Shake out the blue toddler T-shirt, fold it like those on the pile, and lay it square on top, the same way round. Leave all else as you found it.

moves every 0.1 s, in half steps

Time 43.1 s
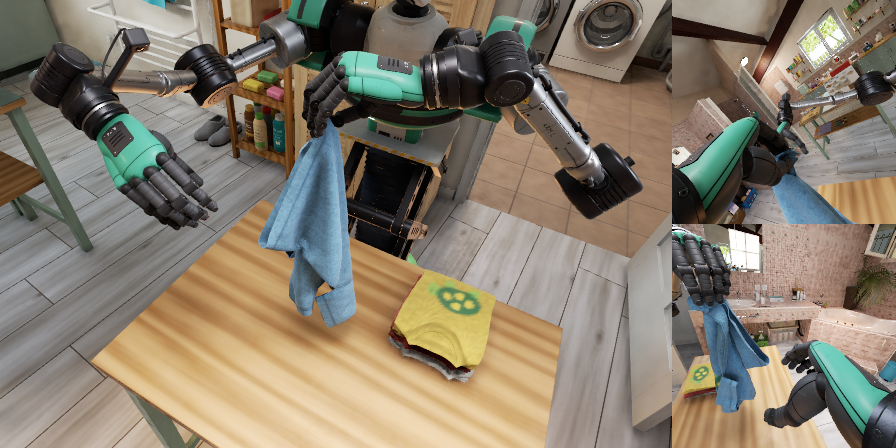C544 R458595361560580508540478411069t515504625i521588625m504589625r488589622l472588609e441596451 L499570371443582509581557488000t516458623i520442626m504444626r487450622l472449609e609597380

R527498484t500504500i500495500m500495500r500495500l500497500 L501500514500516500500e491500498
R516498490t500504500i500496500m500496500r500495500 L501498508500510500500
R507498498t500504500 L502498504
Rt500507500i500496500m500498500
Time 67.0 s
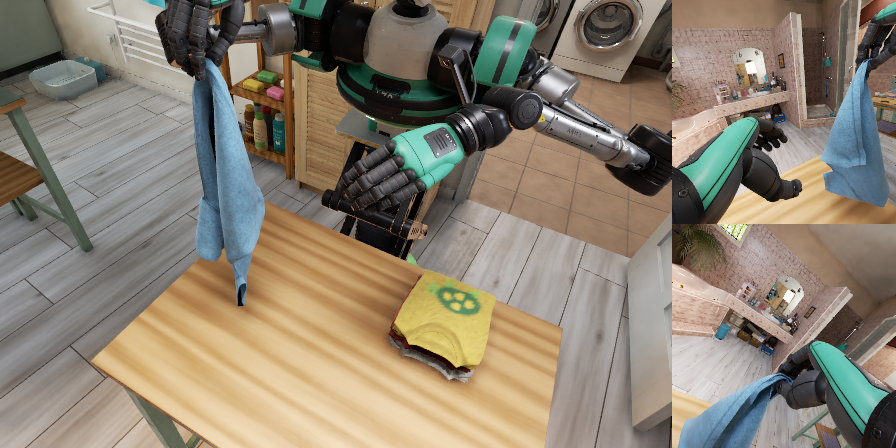C544 R459562386477589460446454429000t517545622i522557626m504555624r488550622l472553609e430583464 L514590365436576510557537573060t515490625i521416625m504416625r487415622l473413609e637594394

R509498487508526488500e521456473 Le502494501
R508496488509528489500e521448479
R507498485509528489500e520440486
R507500485506526490500e519434493
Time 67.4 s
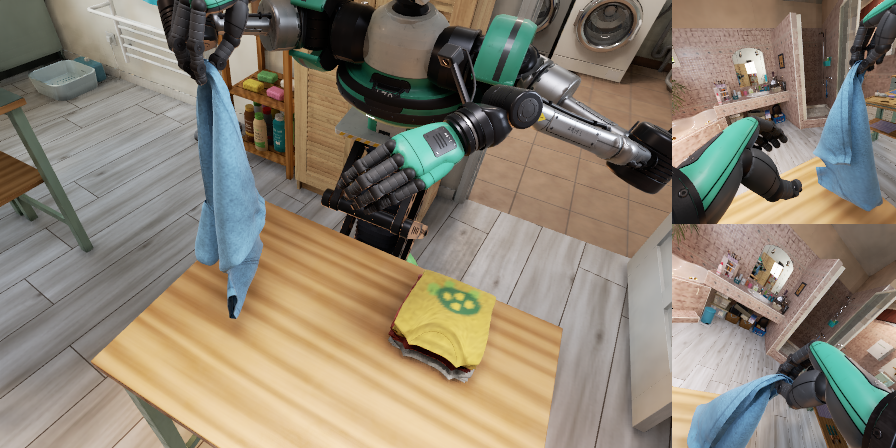C544 R461562383477593471430464438000t517545622i522557626m504555624r488550622l472553609e434572460 L514590366436576510557537573060t515490625i521416625m504416625r487415622l473413609e637593394

R506500487506526490500e520430501 Le498504499
R506498487508528488500e526428501
R505498488508528488500e531432498
R505500488508526488500e534442495
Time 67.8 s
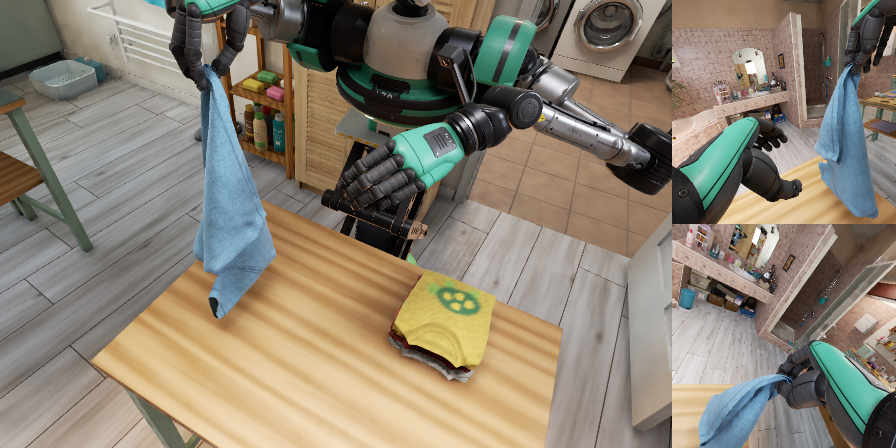C544 R462562380480596480417473452000t517545622i522557626m504555624r488550622l472553609e439558459 L514590366436576510557537573060t515490625i521416625m504416625r487415622l473413609e637594394

R505498485508526488500e538446493
R505498485508526488500e543446490
R505498485509528489500e545456488
R506500487509528489500e547462485
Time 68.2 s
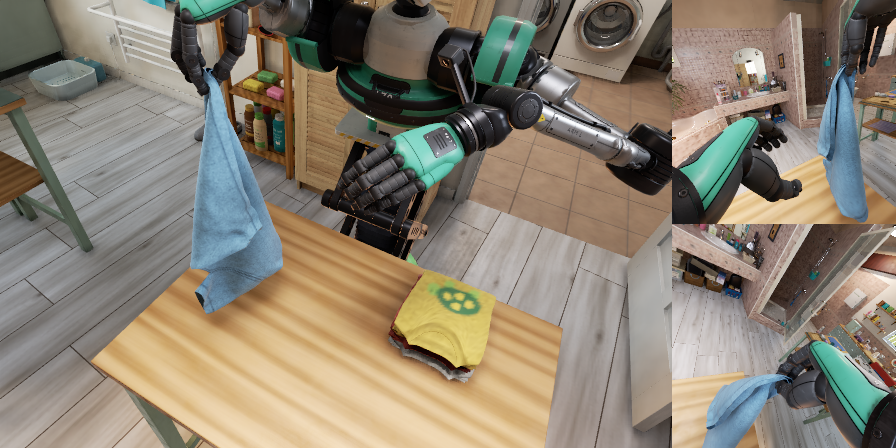C544 R463562378485598489407482468000t516545622i522557626m504555624r488550622l472553609e448548458 L514590365436576510557537573060t515490625i521416625m504416625r487415622l473413609e637594394

R507502485508526488500e548466484
R507500485506526490500e551468484
R507500485506526490500e555472482
R506500487506526490500e555476482
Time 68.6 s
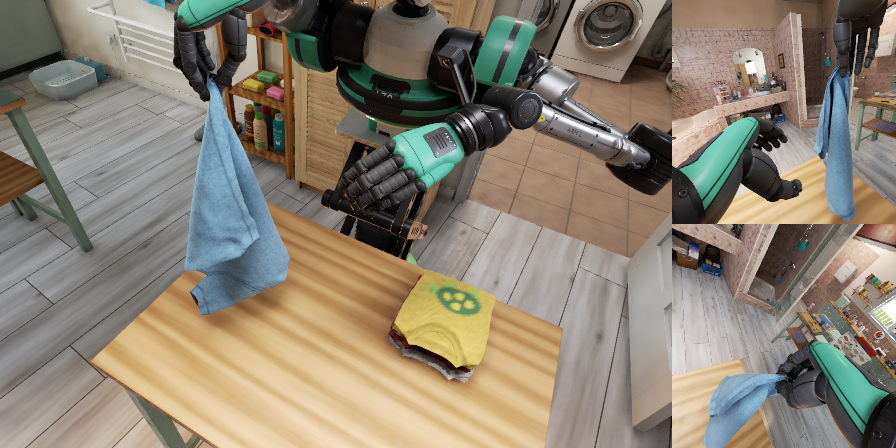C544 R465563375492600497401491486000t516545622i522557626m504555624r488550622l472553609e458541454 L514590366436576510557537573060t515490625i521416625m504416625r487415622l473413609e637594394

R504498493505516494500
hold
R500500503500500500500
R499500502
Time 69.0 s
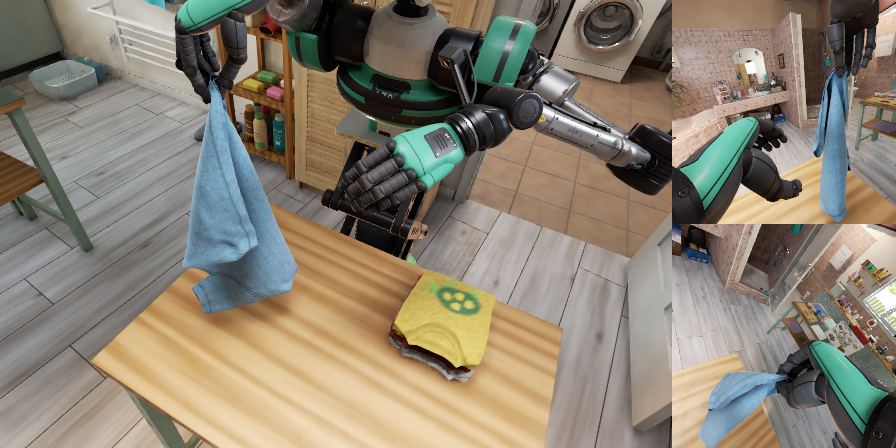C544 R465563374494600500400494493000t516545622i522557626m504555624r488550622l472553609e463540453 L514590366436576510557537573060t515490625i521416625m504416625r487415622l473413609e637594394

hold
hold
hold
hold
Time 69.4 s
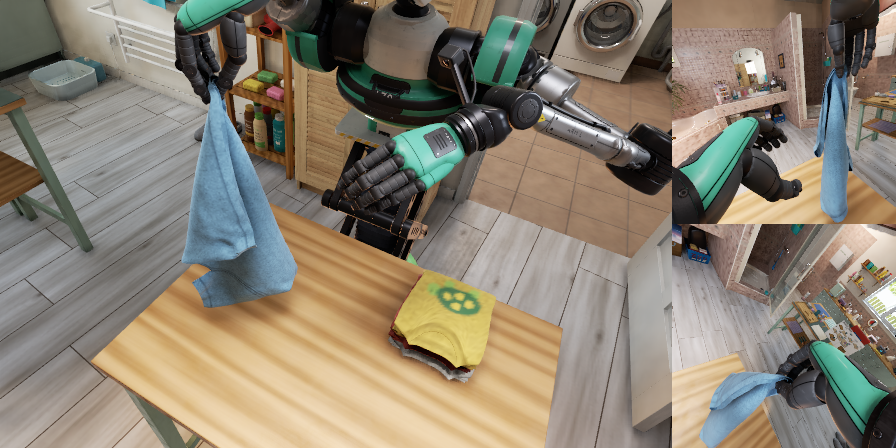C544 R465563374494600500400494493000t516545622i522557626m504555624r488550622l472553609e463540453 L514590365436576510557537573060t515490625i521416625m504416625r487415622l473413609e637594394

hold
hold
hold
R500498500
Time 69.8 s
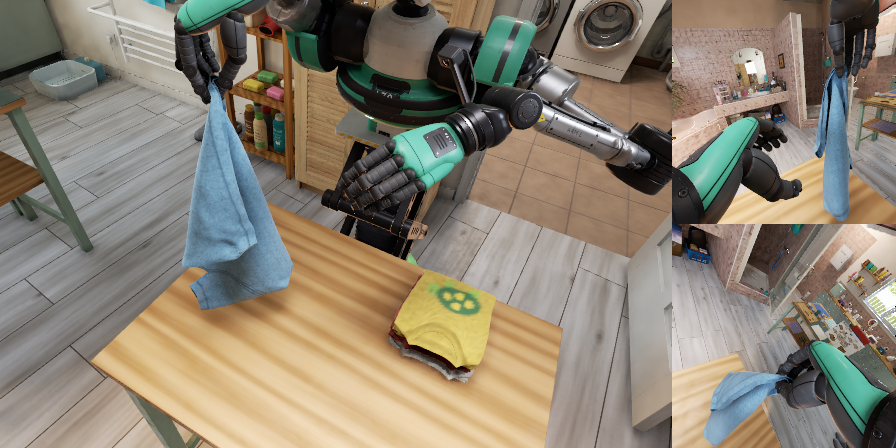C544 R465563374494600500400494493000t516545622i522557626m504555624r488550622l472553609e463540453 L514590366436576510557537573060t515490625i521416625m504416625r487415622l473413609e637594394

hold
hold
hold
hold
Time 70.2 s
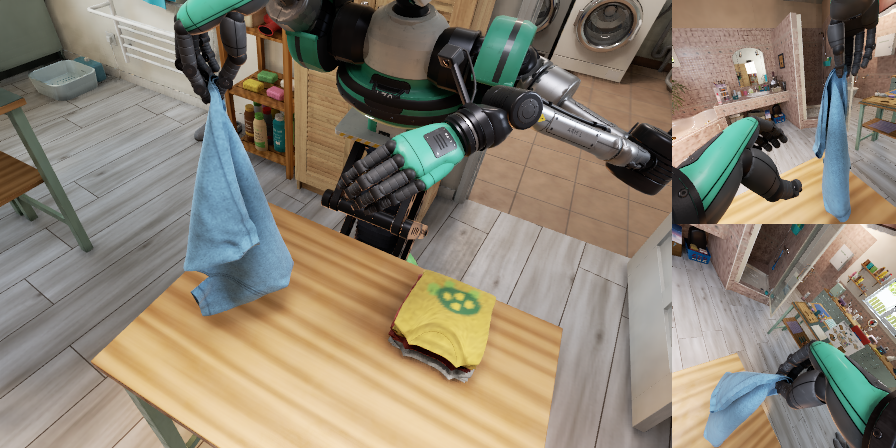C544 R465563374494600500400494493000t516545622i522557626m504555624r488550622l472553609e463540453 L514590366436576510557537573060t515490625i521416625m504416625r487415622l473413609e637594394

hold
hold
hold
hold
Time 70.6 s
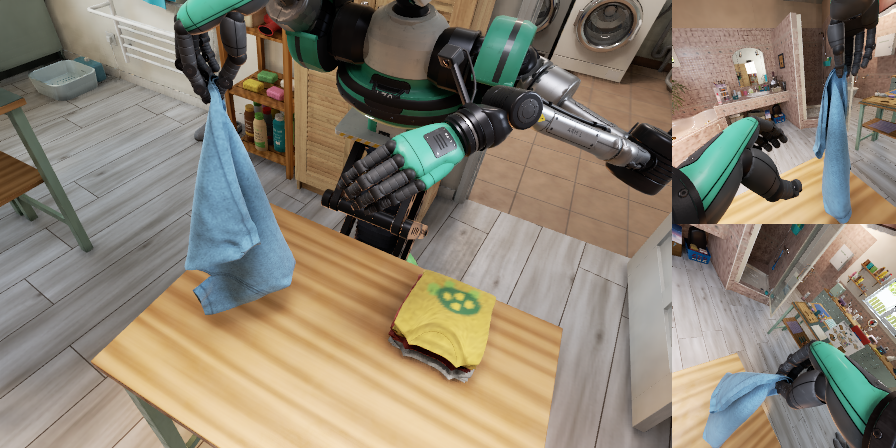C544 R465563374494600500400494493000t516545622i522557626m504555624r488550622l472553609e463540453 L514590366436576510557537573060t515490625i521416625m504416625r487415622l473413609e637594394

hold
hold
hold
hold
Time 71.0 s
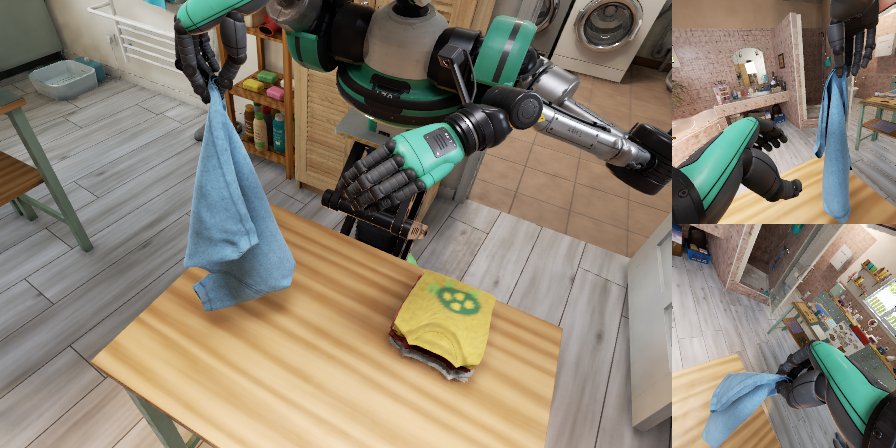C544 R465563374494600500400494493000t516545622i522557626m504555624r488550622l472553609e463540453 L514590366436576510557537573060t515490625i521416625m504416625r487415622l473413609e637594394

hold
hold
hold
hold
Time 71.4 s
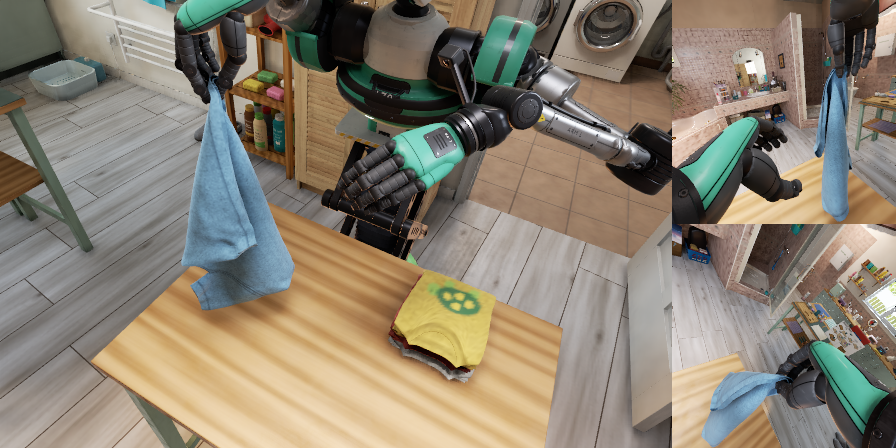C544 R465563374494600500400494493000t516545622i522557626m504555624r488550622l472553609e463540453 L514590366436576510557537573060t515490625i521416625m504416625r487415622l473413609e637594394

hold
hold
hold
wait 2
L484512500508492507500t500499500r500502500l500502500
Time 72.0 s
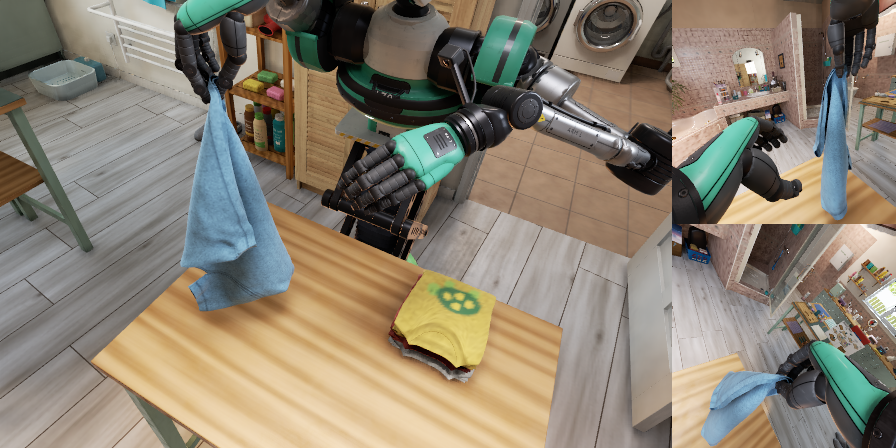C544 R465563374494600500400494493000t516545622i522557626m504555624r488550622l472553609e463540453 L514590365436576510556537574060t515490625i521416625m504416625r487415622l473413609e637594394

L469524499512484513500t500494500i500503500m500502500r500504500l500504500
L459528499515480516500t500498500i500502500r500502500l500501500
L459526496515480516500t500496500i500502500r500504500l499503500
L460528497517480517500t500488498i500507499m500504499
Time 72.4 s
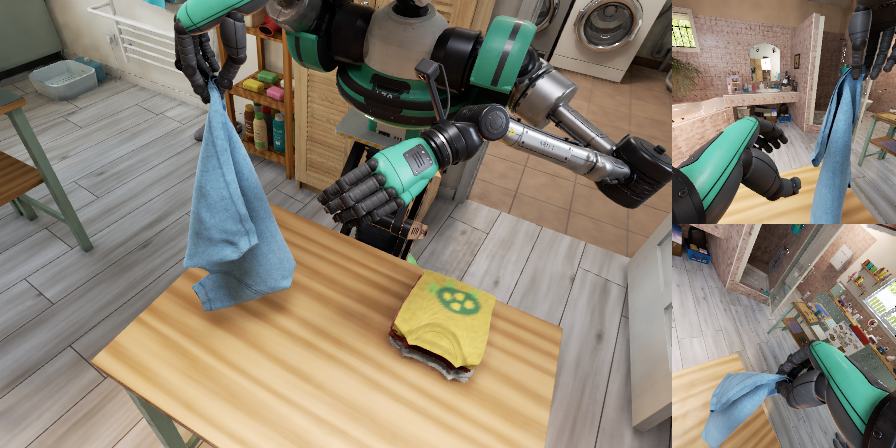C544 R465563374494600500400494493000t516545622i522557626m504555624r488550622l472553609e463540453 L505596365427567509541534584054t515487625i521418625m504418625r487419622l473416610e632599391

L460528500517480517500t500497500i500505500m500505500r500504500l500504500
L459528502515480516500t500498500i500502500m500502500l500503500
L459528502514480517500t500493499i500505500m500504500r500503500l500504500e457546492
L458530503514480517500t500501500i500502500m500503500e454548495
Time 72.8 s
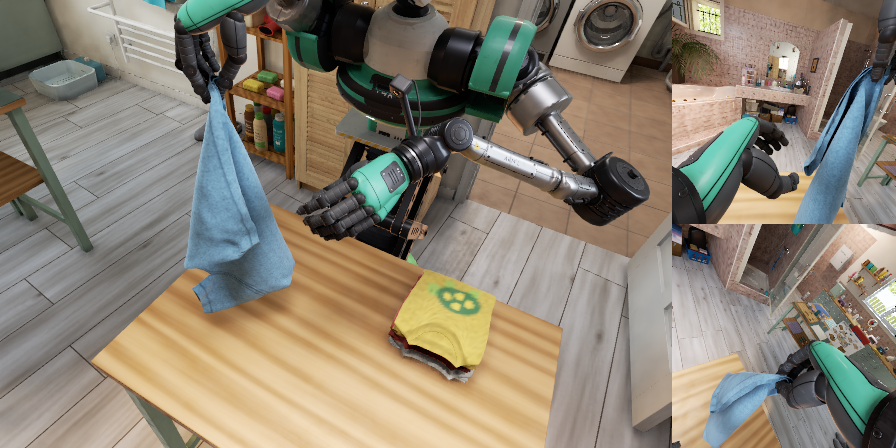C544 R465563374494600500400494493000t516545622i522557626m504555624r488550622l472553609e463540453 L496601365418557505525528593040t515479624i521424625m504422625r487422622l472421610e624608389

L458532503515480516500t500495500i500504500m500502500r500504500l500503500
L458530503515480516500t500503501m500501500l500501500
L459528502515478516500t500498500r500504500l500503500
L459528502515478516500t501489498i500506499m500504500
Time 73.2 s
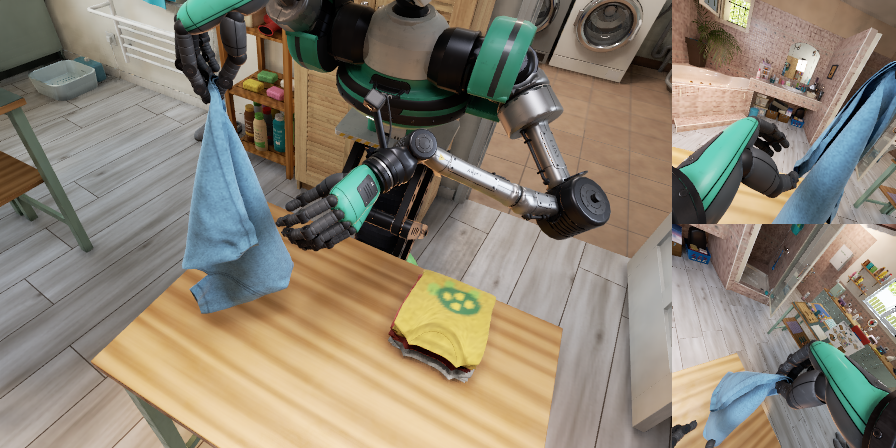C544 R465563374494600500400494493000t516545622i522557626m504555624r488550622l472553609e463540453 L487607365412547498508519598038t515479624i521426625m504424625r487426622l472424610e613619389

L463528503514480515500t500499500i500502500
L476518503509488511500t500493499i500504500m500502500
Lt499506501i500498500m500501500
Li500499500
